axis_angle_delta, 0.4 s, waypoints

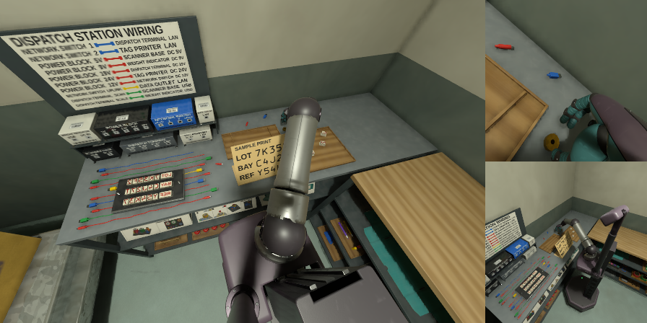R 661 -381 62, -1 1 -100, 100 2 -1, 39, tips 15 20 124, 23 74 125, 6 74 125, -10 40 67, -21 39 60. Base. Camera 11 128 773, 53 -18 -83, -32 -95 0

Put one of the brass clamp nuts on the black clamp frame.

position: 0.1 -0.4 -1.8; rotation: -0.58 -0.75 -0.32 0.5; gripper: 3.9; thumb: 0.0 -0.1 0.0; index: 0.0 0.0 0.0; middle: 0.0 0.0 0.0; ring: 0.0 0.0 0.0; little: 0.0 0.0 0.0
base: 0.0 0.0 0.0
